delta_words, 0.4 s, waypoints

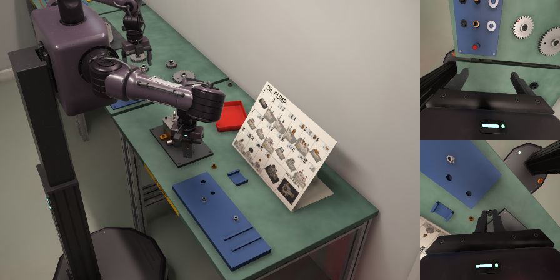R -83 1162 1338, 0 100 0, -97 0 23, 12. L -317 1085 1838, 0 100 0, 87 0 49, 98. Base. Camera 1256, 0 63 77, 100 0 0

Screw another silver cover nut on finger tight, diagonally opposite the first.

R left 37 up 19 away 91 ccw 36 close 12 L right 0 B500500500
